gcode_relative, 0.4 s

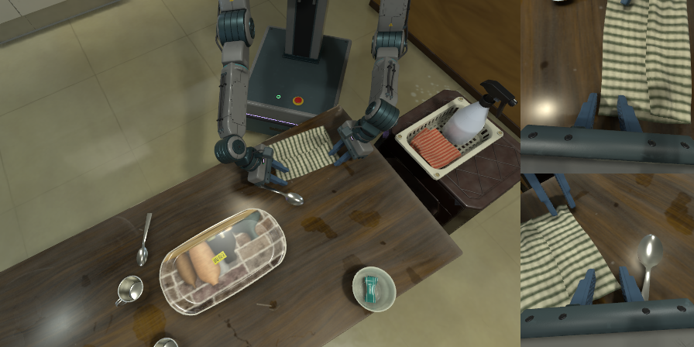R 683 95 513, -13 71 -69, 99 15 -3, 34. L 576 239 513, 26 -40 -88, -80 -59 3, 29. Camera 1104 171 1418, -41 -15 -90, -28 96 -3

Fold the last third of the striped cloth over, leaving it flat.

T1 G91 G1 X-6.2 Y-0.5 Z0.1 A0.3 B-0.1 C0.0 S8.1
T2 G91 G1 X-4.1 Y-3.3 Z0.1 A-0.2 B-0.2 C0.0 S7.2
